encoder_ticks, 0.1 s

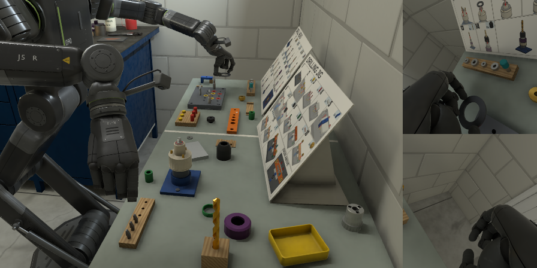R joints 116 84 -124 110 52 -83 96, 402 -528 972, 0 0 -100, 42 -91 0, 5, tips 17 32 106, 18 61 108, 6 44 74, -10 40 66, -21 39 60. L joints 66 63 -79 97 40 -81 94, 501 429 888, 0 0 -100, -60 -80 0, 28, tips 16 -18 107, 16 -77 108, 6 -44 65, -10 -42 58, -22 -41 52. Torso joints 325. Base. Camera 589 -980 1334, -12 88 -46, 99 13 -1
3371,3006,637,3300,2638,1104,3141,5,17,32,106,18,61,108,6,44,74,-10,40,66,-21,39,60,2799,2761,1153,3151,2498,1127,3117,28,16,-18,107,16,-77,108,6,-44,65,-10,-42,58,-22,-41,52,325,0,0,2048

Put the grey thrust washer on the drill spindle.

3371,3006,637,3300,2638,1104,3141,5,17,32,106,18,62,108,6,44,73,-10,41,65,-21,39,60,2797,2725,1157,3240,2480,1096,3108,12,16,-22,106,17,-72,106,6,-44,65,-10,-42,58,-21,-41,53,325,0,0,2048
